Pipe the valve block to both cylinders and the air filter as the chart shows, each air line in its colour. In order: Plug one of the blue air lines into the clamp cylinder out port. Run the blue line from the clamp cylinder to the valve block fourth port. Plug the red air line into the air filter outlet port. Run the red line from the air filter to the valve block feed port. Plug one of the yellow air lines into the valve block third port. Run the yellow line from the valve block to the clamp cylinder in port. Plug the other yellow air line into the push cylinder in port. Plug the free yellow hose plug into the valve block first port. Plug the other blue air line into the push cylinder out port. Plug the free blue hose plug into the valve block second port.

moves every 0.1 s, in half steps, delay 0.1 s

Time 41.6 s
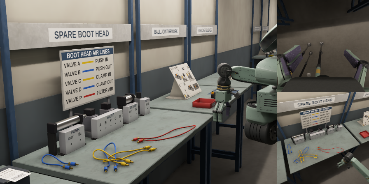C510 R606614665500600500558500581120e691574645

hold
B503499501
B509495502
B518490504
B528485507
B537481509
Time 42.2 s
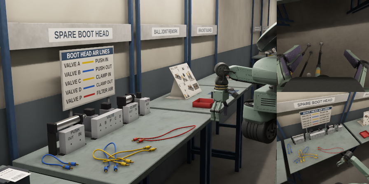C510 R601614671500600500557500582120e687574653

B545477511
B550474512
B554472513
B557471513
B559470514
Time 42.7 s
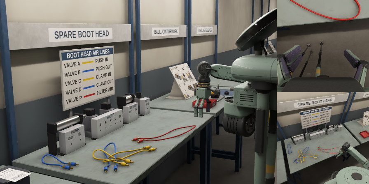C510 R581614696500600500554500584120e668574681

B559470514
B558470514
B556472514
B552474513
B545477511
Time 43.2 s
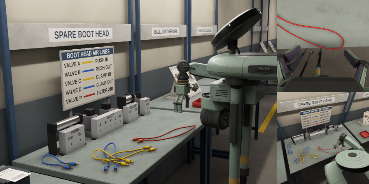C510 R557614721500600500549500587120e645574711

B538480509
B529484507
B521489505
B512494503
hold
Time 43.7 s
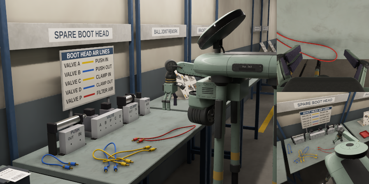C510 R545614734500600500547500588120e633574725

hold
R462504479495494509488 B500500500
R420510458488488517475
R393510435479486522500e440516549
R378506407471484527466e427522556
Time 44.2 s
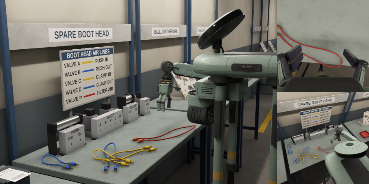C510 R531616725490599491540512591110e625576733

R379498385464482528500e417530556
R385492369459484525468e409536554
R396482357453486521500e404534547
R409472350450488516474e400536540
R420462343446490514500e397540534
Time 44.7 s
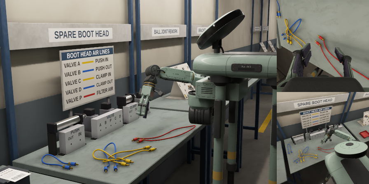C510 R501612690475585453521552583065e599583746

R429454338443494507480e392542527
R441446340441496501500e391542519
R447438339438498495486e384536508
R455432339437502486500e387532501
R459428340434506476500e382530490
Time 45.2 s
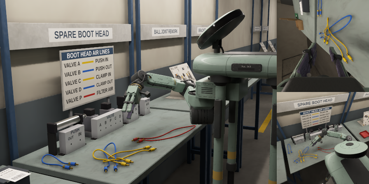C510 R485598646478549416521587545040e568591750

R459428340434510464500e378518477
R457434342437514454500
R456452344443518441500
R457472356452520434500
R473488410471514454500
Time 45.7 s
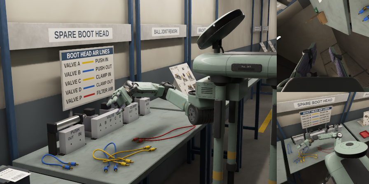C510 R473583604478509403564577493040e535590739

R490496469488508482500
hold
hold
R430444530475536509500
R368392561448568512500
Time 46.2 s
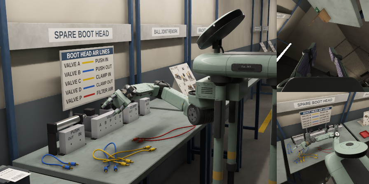C510 R466578602466499406566571475040e532589738

R366398560441564489500e480496485
R389436537442544461500e463486471
R399476516445532441500e456472462
R403504506446528429500
R410536497451526424500
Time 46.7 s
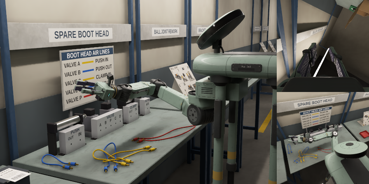C510 R435564612425481437561519423040e523583730

R417562490455528420500
R431584484464530417500e455458436
R446604477470532414500e448480433
R474620469480530411500e442502431
R497632461487530406500e443496421
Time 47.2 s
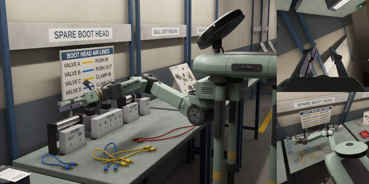C510 R419588607413529460525455414040e510577713

R526632455497526407500
R548626449507524408500
R567612448517520409500
R577598447523514408500
R568578452527508413500
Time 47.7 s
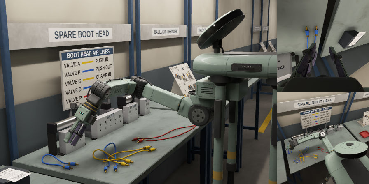C510 R432620594460590480468466411040e496577686

R545558457530504421500
R495538475525500445500e481524357
R448524498516500470500e495512376
R421510521509500491500
R415502534507500505500
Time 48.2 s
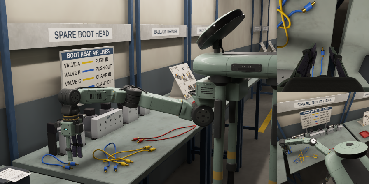C510 R428629590504600498459500409040e491583652

R440500529505502509500
R474500513
R491500505
hold
R498502502500500502491
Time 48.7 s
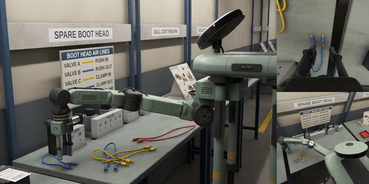C510 R420629593500600500458500409040e491584647

R498518500500498502500
R498536502500498502487
R498548502500498500500
R498546502500498500500e495516511
R500538500
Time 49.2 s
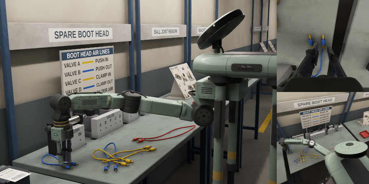C510 R420639594500600500460500408027e490588650

R498526500
R500514500
R500504500
hold
R500502500500500500473
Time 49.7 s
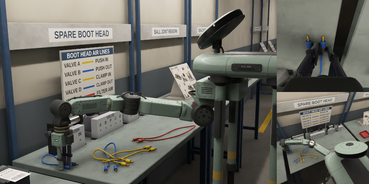C510 R420642594499600500460500408027e490589651

hold
hold
hold
hold
hold
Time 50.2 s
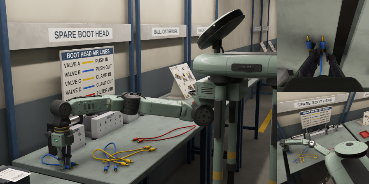C510 R420642594499600500460500408013e490589651

hold
hold
hold
hold
hold
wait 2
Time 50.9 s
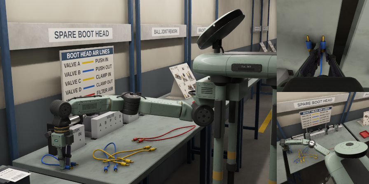C510 R420642594499600500460500408012e490589651

R500494500
R500468500
R502440502
R508420513500508500500
R516420532500518500500e510452535
R530450566500536500500e507458593
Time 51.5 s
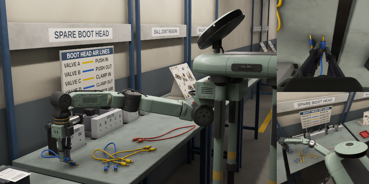C510 R421629596499600500456499410012e491581654

R547484596500552498500e512470638
R557500616498560498500e522474656
R558502618498562498500e535476643
R560502622498566498500e548476635
R562504620498564496500
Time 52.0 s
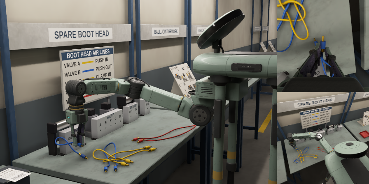C510 R435625623497600500418498442012e499573692

R562504622498566496500e556502618
R560502620500566496500
R558504620500566496500
R560504622500566498500e579506596
R558502622498564498500e584518593
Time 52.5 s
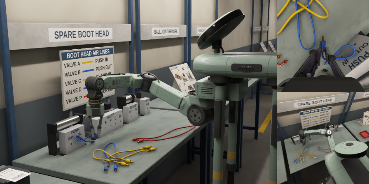C510 R451625655498600500400498500012e518574721

R558502622498564498500e589510581
R558504618500564498500e597498568
R558502618500564498500e602492559
R558502620500566498500e607494551
R558502620500566498500e606494541
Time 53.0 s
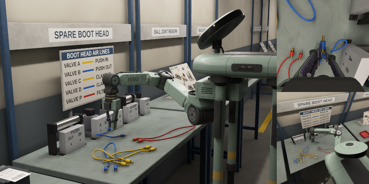C510 R467626687498600499417499556012e546574740

R560502620500566498500e609494533
R560502620500564500500e606496525
R560502620500564500500e601496516
R558502620500564498500e594496509
R556502618500562498500e584496504
